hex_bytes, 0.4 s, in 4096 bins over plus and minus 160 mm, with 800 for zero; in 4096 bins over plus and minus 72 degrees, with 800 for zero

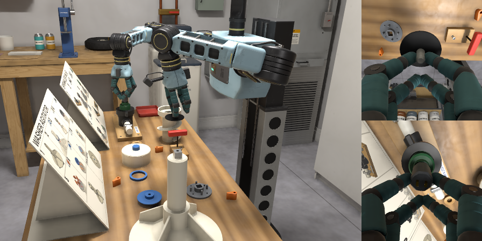R -235 410 1317, 0 100 -1, 98 0 -17, 21, tips 19 -18 130, 19 18 131, -19 7 130, -19 -3 130. L 6 338 947, 20 98 6, -27 0 96, 7, tips 19 10 131, 19 -13 131, -19 -7 130, -19 4 130. Base. Camera 568, 1 37 93, 100 -2 0

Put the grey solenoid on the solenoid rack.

80884B7FE7F97FF643F23800800800800800800800800800800800800800800800800800800FFF800800800800800800800800800800800800800800800
